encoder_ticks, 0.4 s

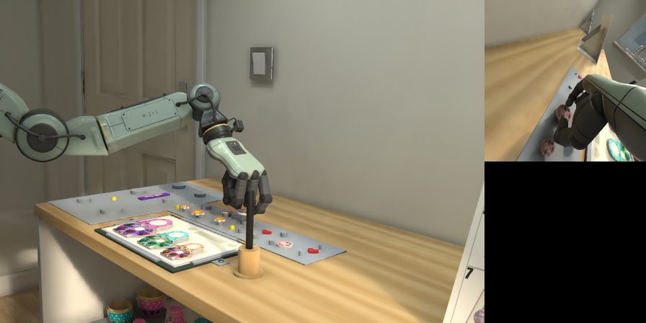R joints 41 47 61 -34 -91 62, 558 -555 826, 0 0 -100, -31 -95 0, 18, tips 23 30 129, 23 81 131, 8 54 75, -14 51 67. Torso joints 525. Camera -414 -1090 1140, 86 48 -18, 49 -87 3
2514,2580,2740,1663,1012,2750,18,23,30,129,23,81,131,8,54,75,-14,51,67,525

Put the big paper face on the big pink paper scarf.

2511,2501,2903,1658,939,2703,3,23,35,127,24,75,128,8,54,76,-13,51,67,525
